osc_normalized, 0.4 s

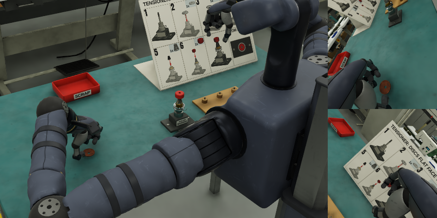R 450 -241 184, 0 0 -100, 98 18 0, 29, tips 15 16 124, 15 77 125, 7 43 74, -10 40 66, -21 39 60. L 419 286 9, 0 0 -100, -37 93 0, 28, tips 16 -17 106, 16 -77 107, 6 -44 74, -9 -40 66, -21 -39 60. Base. Camera -438 802 852, 60 -55 -58, -67 -75 3

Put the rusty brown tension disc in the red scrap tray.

[0.000, 0.000, 0.000, 0.000, 0.000, 0.000, 0.39, 0.000, 0.000, 0.000, 0.000, 0.000, 0.000, 0.000, 0.000, 0.000, 0.000, 0.000, 0.000, 0.000, 0.000, 0.000, 0.000, -0.005, -0.052, 0.000, 0.000, 0.000, 0.42, 0.000, 0.000, 0.000, 0.000, 0.000, 0.000, 0.000, 0.000, 0.000, 0.000, 0.000, 0.000, 0.000, 0.000, 0.000, 0.000, 0.000, 0.000]
